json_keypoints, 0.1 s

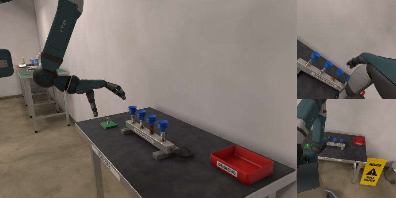R 400 -198 184, 42 -24 -88, 72 -50 48, 96, tips 15 -12 123, 21 106 124, 4 106 125. Base. Camera -180 -852 415, 76 61 -24, 62 -79 -4
{"arm": {"points": [349.6, -169.2, 289.3, 357.9, -168.5, 156.2, 441.5, -226.7, 211.7], "thumb": [15.0, -11.9, 123.1], "index": [21.2, 105.6, 124.3], "middle": [4.0, 106.2, 125.3]}, "base": [0.0, 0.0, 0.000]}

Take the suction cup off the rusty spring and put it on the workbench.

{"arm": {"thumb": [15.0, -10.9, 123.1], "index": [21.2, 104.6, 124.3], "middle": [4.0, 105.1, 125.3]}}
